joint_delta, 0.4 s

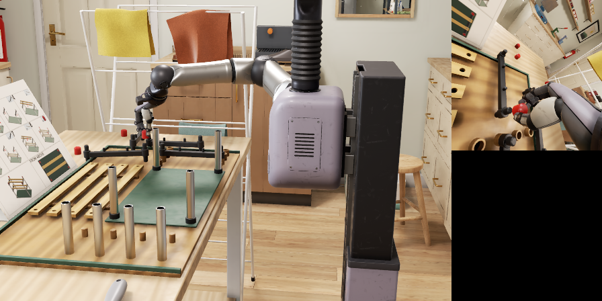R joints 122 70 58 96 -115 -74 68, 534 -388 102, -4 -3 -100, 76 -65 -1, 13, tips 13 26 104, 20 52 105, 5 52 106, -9 36 46. Torso joints 729. Base. Camera 15 1358 556, 15 -95 -27, -99 -16 0

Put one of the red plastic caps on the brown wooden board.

R489485492492497517516487t501513496i499494498m499492497r500500500 B500500500
